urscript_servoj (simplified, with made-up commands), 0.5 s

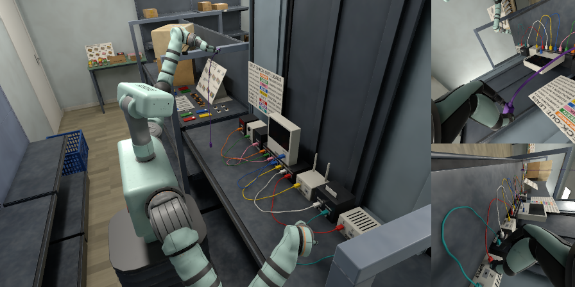R joints 9 45 11 118 93 -85 -49, 456 -330 120, 68 -14 -72, 21 98 0, 14, tips 12 20 105, 13 58 105, 5 36 62. L joints 83 85 -13 54 149 -112 -70, 462 497 574, 93 1 -38, -1 100 0, 5, tips 13 -27 104, 13 -51 105, 6 -38 53. Torso joints 387. Base. Camera -13 -774 882, 27 80 -53, 93 -36 -7
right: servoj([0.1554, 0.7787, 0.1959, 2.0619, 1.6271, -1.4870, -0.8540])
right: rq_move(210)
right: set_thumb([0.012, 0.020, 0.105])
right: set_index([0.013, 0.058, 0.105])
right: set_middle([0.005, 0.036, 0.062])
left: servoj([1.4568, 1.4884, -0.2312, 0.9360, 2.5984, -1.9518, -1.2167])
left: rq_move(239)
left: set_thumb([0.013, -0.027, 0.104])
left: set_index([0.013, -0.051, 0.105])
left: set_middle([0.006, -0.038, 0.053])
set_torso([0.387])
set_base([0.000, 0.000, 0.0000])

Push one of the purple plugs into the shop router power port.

right: rq_move(209)
left: rq_move(255)
left: set_thumb([0.012, -0.034, 0.103])
left: set_index([0.015, -0.044, 0.103])
left: set_middle([0.006, -0.038, 0.054])
